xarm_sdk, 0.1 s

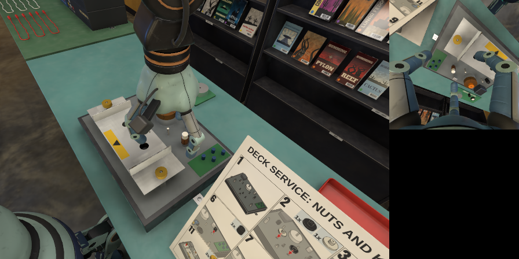R 294 -83 995, 0 0 -100, 0 100 0, 91, tips 0 -56 147, 46 27 147, -46 27 147. Base. Camera 138 -286 1295, 49 45 -75, 72 -69 6
arm.set_servo_cartesian([294.1, -83.4, 994.8, 179.8, 0.2, -180.0])
arm.set_gripper_position(547)
arm.move_thumb(0.0, -55.6, 146.7)
arm.move_index(45.7, 26.5, 146.6)
arm.move_middle(-45.7, 26.5, 146.6)
base.move(0.0, 0.0, 0.0)

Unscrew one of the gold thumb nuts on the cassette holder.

arm.set_servo_cartesian([274.0, -89.6, 973.8, 180.0, 0.0, -180.0])
arm.set_gripper_position(454)
arm.move_thumb(0.0, -50.6, 146.7)
arm.move_index(35.6, 20.5, 146.6)
arm.move_middle(-35.6, 20.5, 146.6)
